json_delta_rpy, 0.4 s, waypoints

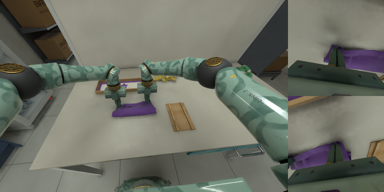R 551 -64 824, -23 0 -97, 0 -100 0, 1. L 533 112 824, -23 0 -97, 0 -100 0, 2. Base. Head -6 49. Camera 169 -7 1310, 66 -6 -75, -10 -100 0

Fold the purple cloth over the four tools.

{"right": {"position": {"x": 1.8, "y": -5.9, "z": 0.7}, "rotation": {"roll": -0.2, "pitch": -1.7, "yaw": -0.8}, "grip": 0.23}, "left": {"position": {"x": 2.3, "y": 5.3, "z": -0.2}, "rotation": {"roll": 0.8, "pitch": -1.5, "yaw": 1.5}, "grip": 0.24}, "base": {"forward": 0.0, "left": 0.1, "turn_left": 0.0}, "head": {"pan": 0.9, "tilt": 0.0}}
